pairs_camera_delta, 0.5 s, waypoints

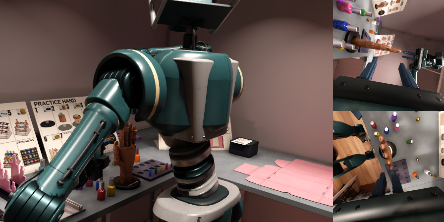R -115 3 1255, -8 98 18, -75 -18 63, 16. L -197 133 1088, 26 -16 95, 7 -98 -18, 56. Base. Camera 527, 7 -98 -18

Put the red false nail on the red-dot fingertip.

R: position x=+96 y=+77 z=+126 rotation rx=+0.5 ry=-4.7 rz=-1.1 | L: position x=+0 y=+0 z=+0
